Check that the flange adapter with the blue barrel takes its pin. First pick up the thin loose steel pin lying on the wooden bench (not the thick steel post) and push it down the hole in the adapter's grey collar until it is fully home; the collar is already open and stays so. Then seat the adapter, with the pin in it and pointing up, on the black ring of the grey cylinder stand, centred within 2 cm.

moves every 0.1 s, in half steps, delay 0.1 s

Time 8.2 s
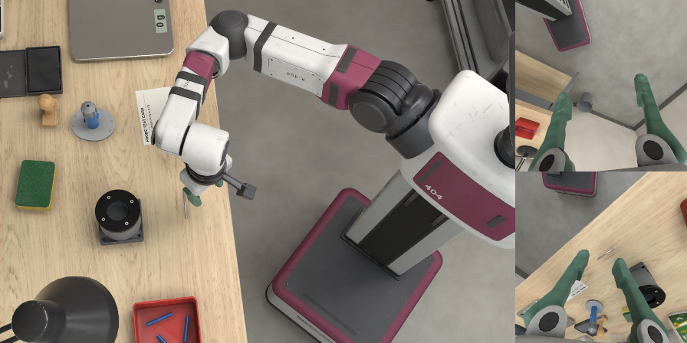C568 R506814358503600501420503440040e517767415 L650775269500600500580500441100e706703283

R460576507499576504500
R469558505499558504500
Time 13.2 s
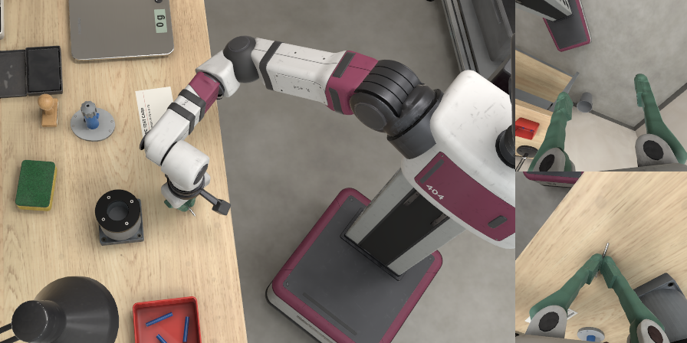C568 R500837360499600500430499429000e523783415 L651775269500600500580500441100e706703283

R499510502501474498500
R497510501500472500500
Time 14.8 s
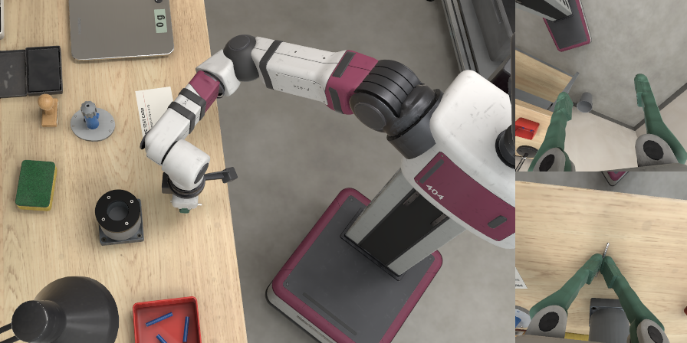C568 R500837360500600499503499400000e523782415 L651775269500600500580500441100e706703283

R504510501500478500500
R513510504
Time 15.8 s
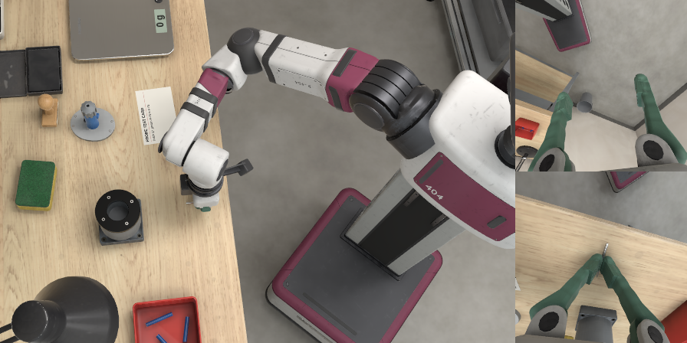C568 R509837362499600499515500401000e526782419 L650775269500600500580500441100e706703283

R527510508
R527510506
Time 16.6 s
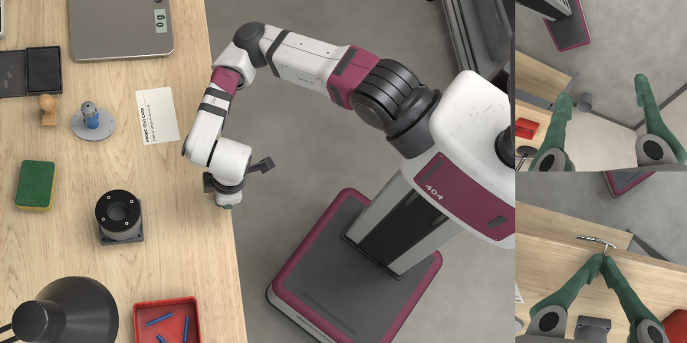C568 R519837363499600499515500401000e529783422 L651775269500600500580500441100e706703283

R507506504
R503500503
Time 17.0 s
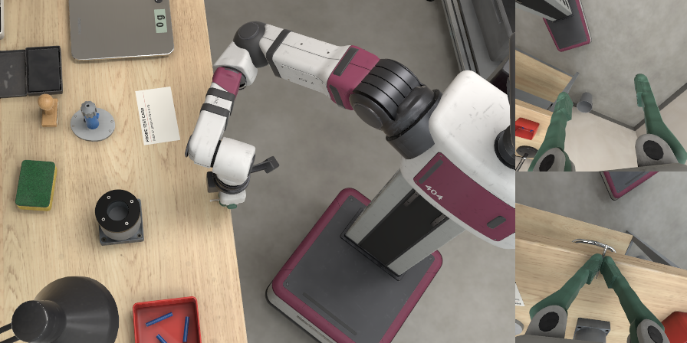C568 R521837364500600500515500401000e529782423 L650775269500600500580500441100e706703283

R502498501500500500500
hold
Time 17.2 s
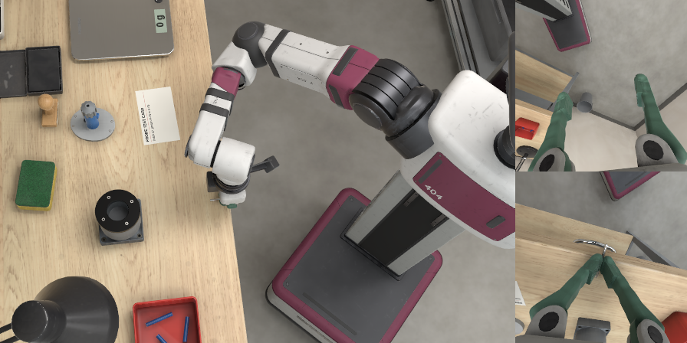C568 R521837364500600500515500401000e528782423 L650775269500600500580500441100e706703283

hold
hold
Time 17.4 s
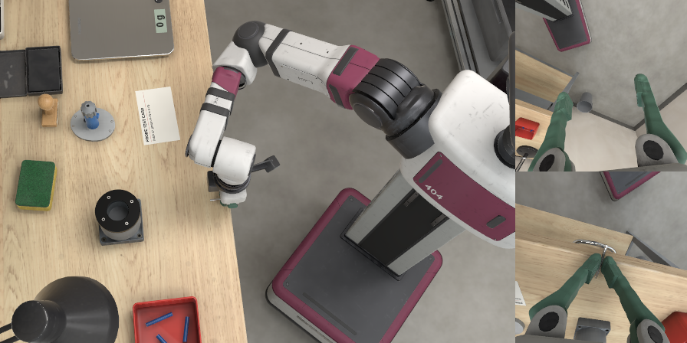C568 R521837364500600500515500401011e528782423 L650775269500600500580500441100e706703283

hold
hold
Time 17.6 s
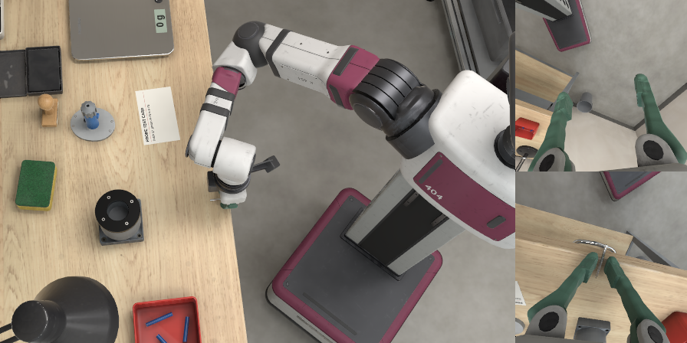C568 R521837364500600500515500401013e528782423 L650775269500600500580500441100e706703283

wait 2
R510500501498500514500
R520500502496500526500
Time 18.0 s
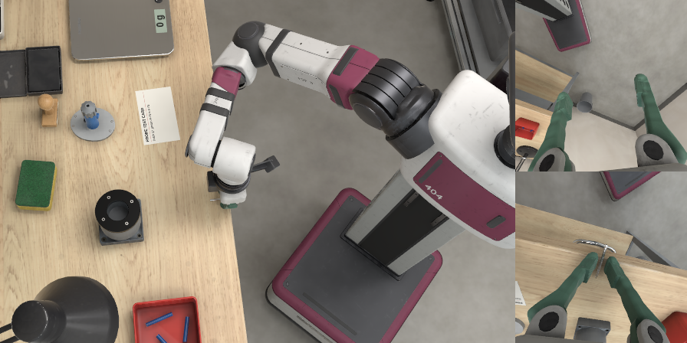C568 R521837364499600500515500401013e529782423 L650775269500600500580500441100e706703283

R520502502496500526500
R516506503496500520500
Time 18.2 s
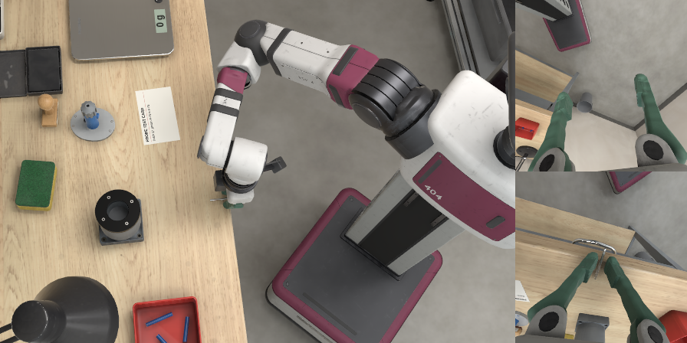C568 R523837364488599498515500401013e531784425 L650775269500600500580500441100e706703283

R510508501496500511500
R504506501498500506500
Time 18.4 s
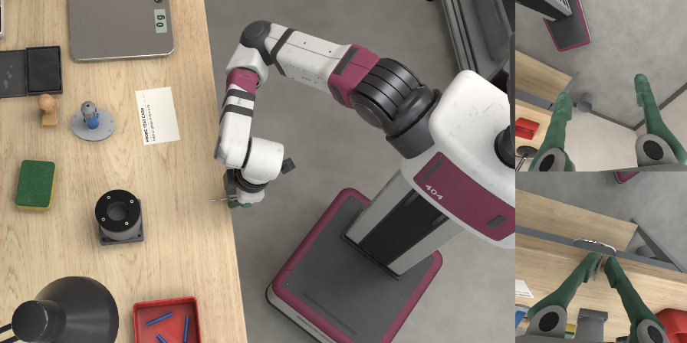C568 R525838364481598497515500401013e534786426 L651775269500600500580500441100e706703283

hold
R500502500
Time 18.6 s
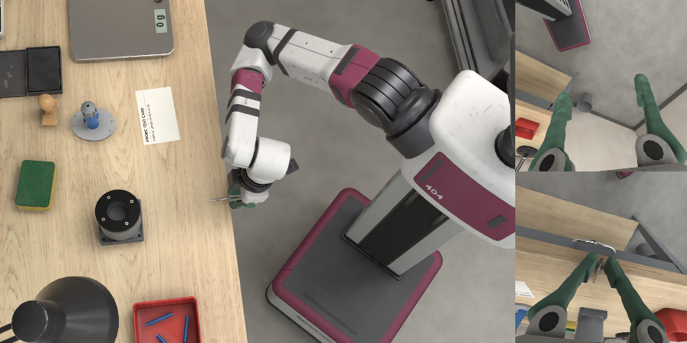C568 R525838364479598496515500401013e534786426 L650775269500600500580500441100e706703283

R500502500500500500487
hold
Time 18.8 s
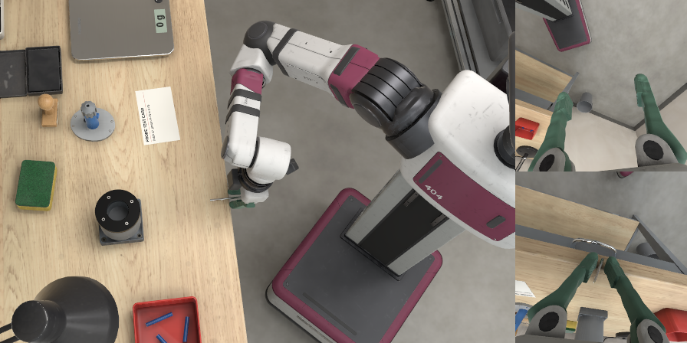C568 R525838364479598496515500401013e534786426 L650775269500600500580500441100e706703283

hold
hold
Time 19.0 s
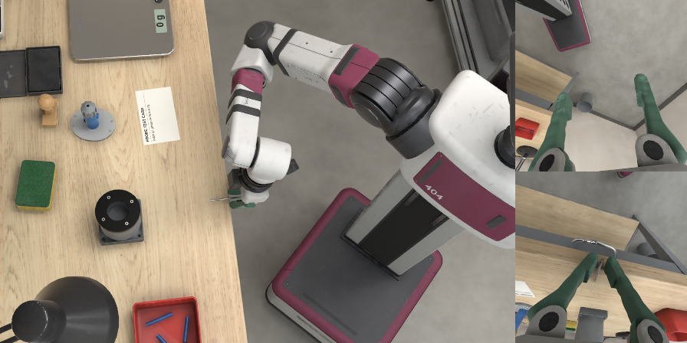C568 R525838364479598496515500401013e534786426 L650775269500600500580500441100e706703283

hold
hold
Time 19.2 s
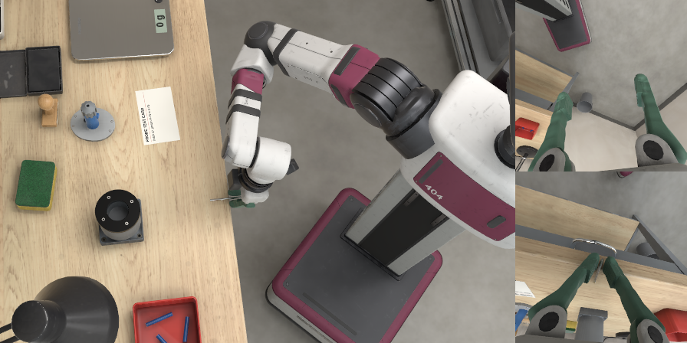C568 R525838364479598496515500401004e534786426 L650775269500600500580500441100e706703283

hold
hold
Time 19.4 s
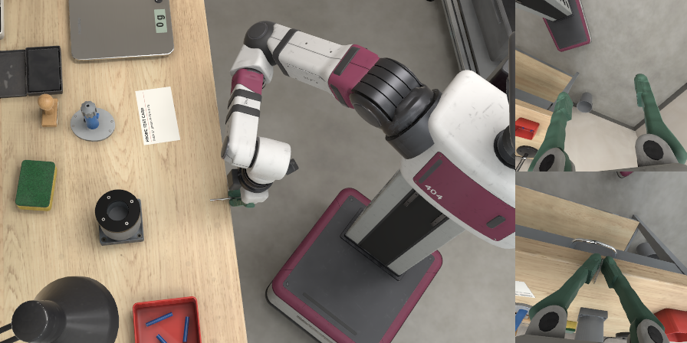C568 R525838364479598496515500401003e534786426 L650775269500600500580500441100e706703283

R500498500
R498492499
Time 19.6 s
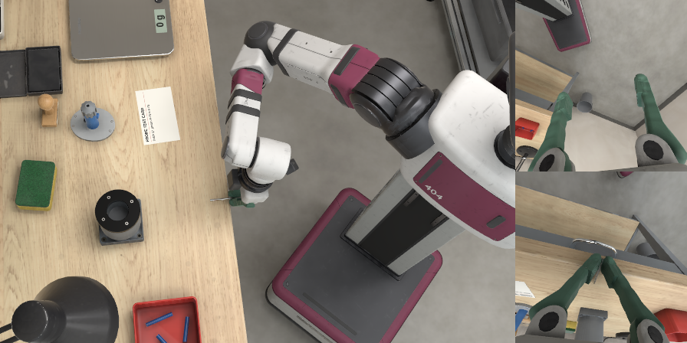C568 R525838364479598496515500401003e534786426 L650775269500600500580500441100e706703283

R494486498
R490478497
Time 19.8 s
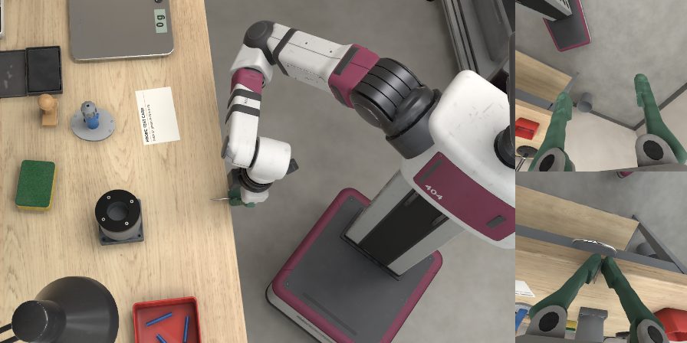C568 R525837364479598496515500401003e533785426 L650775269500600500580500441100e706703283

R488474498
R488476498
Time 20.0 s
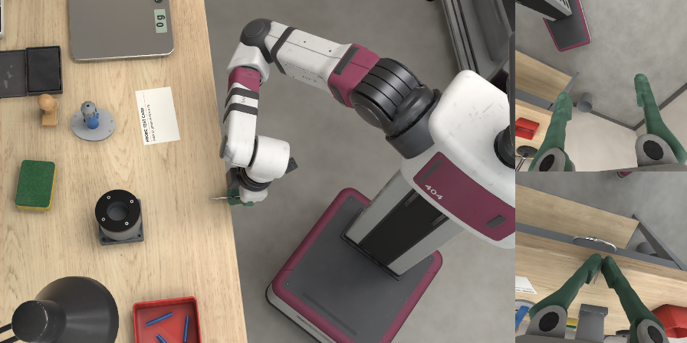C568 R524835364479598496515500401004e530781425 L650775269500600500580500441100e706703283

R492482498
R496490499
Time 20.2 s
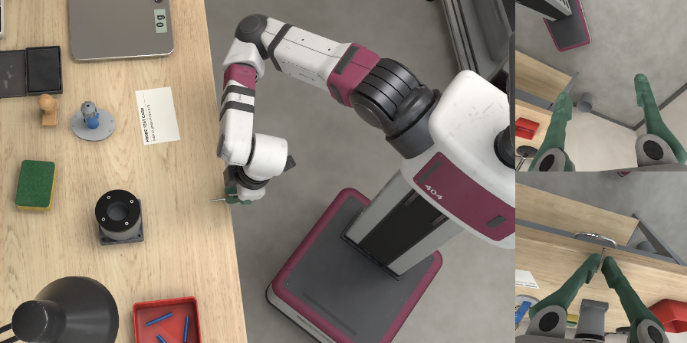C568 R523832364479598497515500401004e528779425 L650775269500600500580500441100e706703283

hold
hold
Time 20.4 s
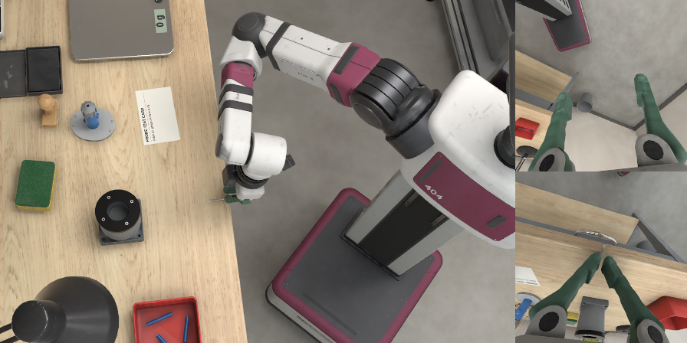C568 R522831364479598496515500401004e528778425 L650775269500600500580500441100e706703283

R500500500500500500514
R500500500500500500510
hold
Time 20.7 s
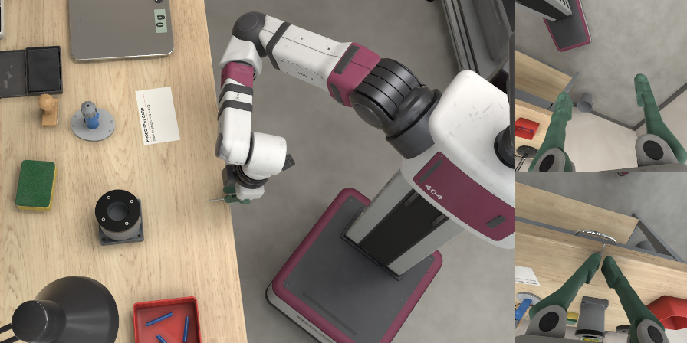C568 R522831364479598496515500401003e528778425 L650775269500600500580500441100e706703283

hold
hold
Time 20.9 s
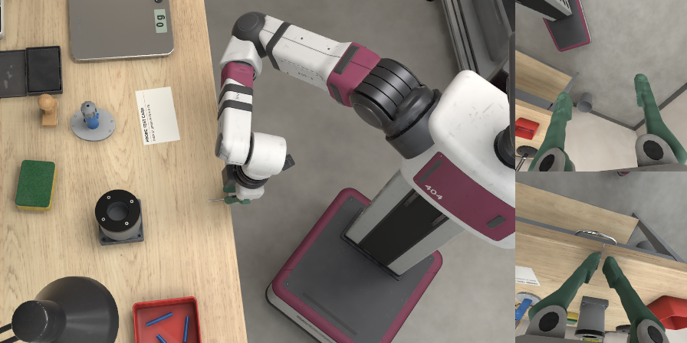C568 R522831364479598496515500401014e528778425 L650775269500600500580500441100e706703283

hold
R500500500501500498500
